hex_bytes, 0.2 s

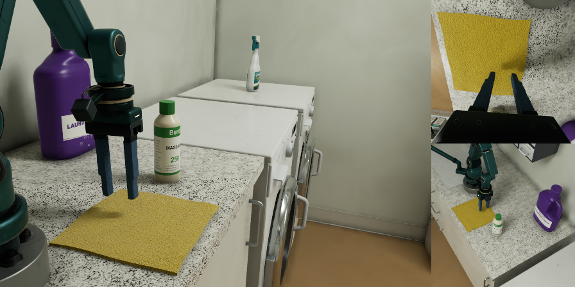R -147 273 573, 5 100 -1, -95 5 30, 36. Camera 318, 1 31 95, 100 -4 0

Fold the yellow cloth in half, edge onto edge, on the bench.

8678E07E88288097FD8CA
